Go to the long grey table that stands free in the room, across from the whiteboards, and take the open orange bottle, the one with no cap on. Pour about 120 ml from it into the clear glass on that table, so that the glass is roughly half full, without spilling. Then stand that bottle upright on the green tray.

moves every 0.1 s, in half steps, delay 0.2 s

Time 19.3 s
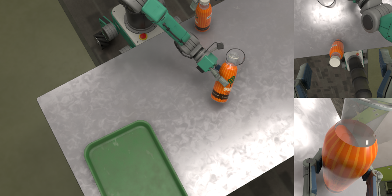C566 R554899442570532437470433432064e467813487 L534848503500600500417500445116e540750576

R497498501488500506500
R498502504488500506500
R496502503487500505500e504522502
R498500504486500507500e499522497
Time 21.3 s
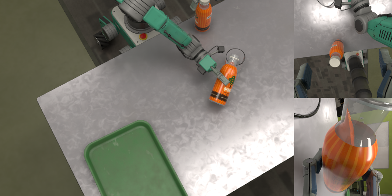C566 R554905442566517427484408464064e468827488 L534848503500600500417500445116e540750576

R499494502497500501500
hold
hold
hold
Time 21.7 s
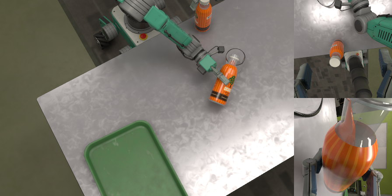C566 R554905442566516426484407465064e468827488 L534848503500600500417500445116e540750576

hold
hold
R496492503
hold
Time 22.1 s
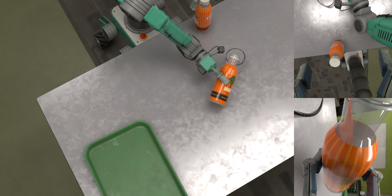C566 R554905442566516426484407465064e468827488 L534848503500600500417500445116e540750576

hold
R498494504
hold
hold
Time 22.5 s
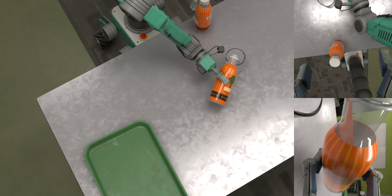C566 R554904442566516426484407465064e468827488 L534848503500600500417500445116e540750576

hold
hold
hold
hold
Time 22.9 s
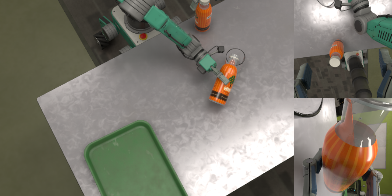C566 R554904442566516426484407465064e468827488 L534848503500600500417500445116e540750576

hold
R497494501497500501500
R497494501495500502500
R499494502492500503500
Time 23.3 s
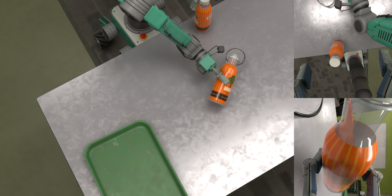C566 R554904442566516426484407466064e468827488 L534848503500600500417500445116e540750576

R498492504492500503500
R498490504492500503500
R496488503494500504500e496510494
R498488504494500504500e492514489
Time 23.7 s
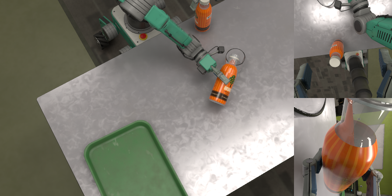C566 R554904442566514426486406470064e469827489 L534848503500600500417500445116e540750576

R496490503494500504500e494512493
R498490504493500501500e496510498
R499490502493500501500e501508503
R499490502495500502500
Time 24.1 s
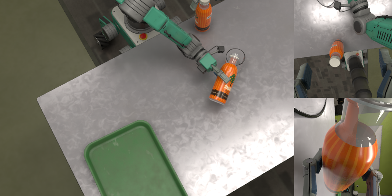C566 R554903443565513425488404474064e468828488 L534848503500600500417500445116e540750576

R499490502495500502500
hold
R496492503496500503500
R496492503495500502500
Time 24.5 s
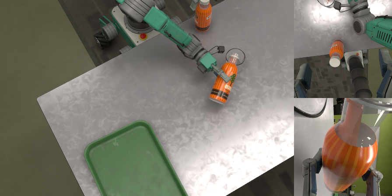C566 R554902443565511425489403477064e468828488 L534848503500600500417500445116e540750576

R497492501495500502500
R498494504
R499492502497500501500
R498490504497500501500
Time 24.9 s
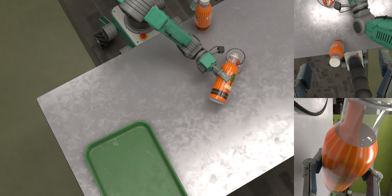C566 R554902442565510425491403479064e468828489 L534848503500600500417500445116e540750576

R497490501495500502500
hold
hold
R498492504497500501500
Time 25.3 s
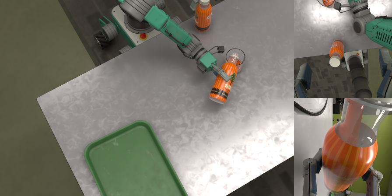C566 R554902443565509424492402481064e469828489 L534848503500600500417500445116e541750576

hold
hold
R497494501
hold
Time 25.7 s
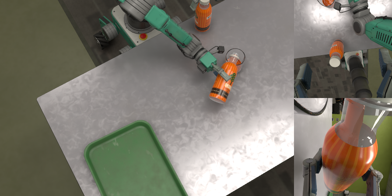C566 R554901443565508424492402482064e469828489 L534848503500600500417500445116e540750576

hold
hold
hold
hold
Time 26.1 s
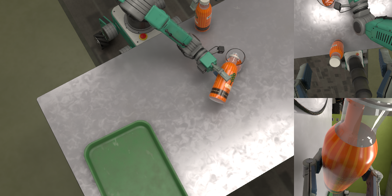C566 R554901443565508424492402482064e469828489 L534848503500600500417500445116e540750576

hold
hold
hold
hold
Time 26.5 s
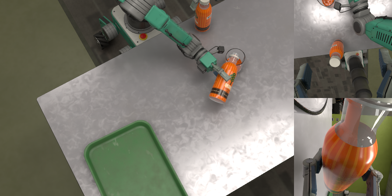C566 R554901443565508424492402482064e469828489 L534848503500600500417500445116e540750576

hold
hold
hold
hold
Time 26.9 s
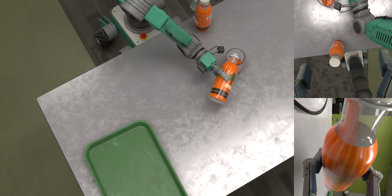C566 R554901443565508424492402482064e469828489 L534848503500600500417500445116e540750576

hold
hold
hold
hold
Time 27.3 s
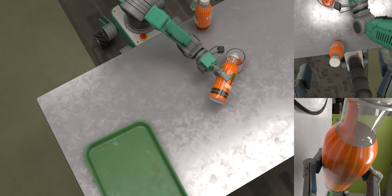C566 R554901443565508424492402482064e469828489 L534848503500600500417500445116e540750576

hold
hold
hold
hold
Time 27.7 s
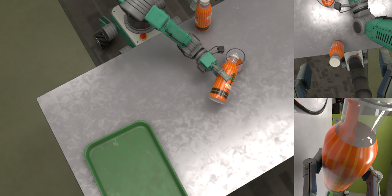C566 R554901443565508424492402482064e469828489 L534848503500600500417500445116e540750576

hold
hold
hold
hold
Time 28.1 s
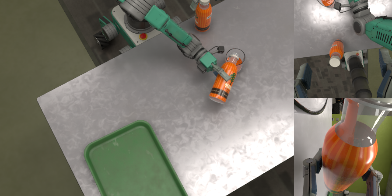C566 R554901443565508424492402482064e469828489 L534848503500600500417500445116e540750576

hold
hold
hold
hold
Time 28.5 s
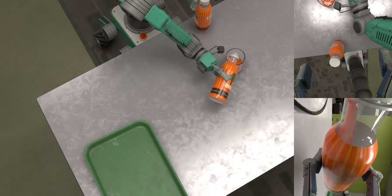C566 R554901443565508424492402482064e469828489 L534848503500600500417500445116e540750576

hold
hold
hold
hold
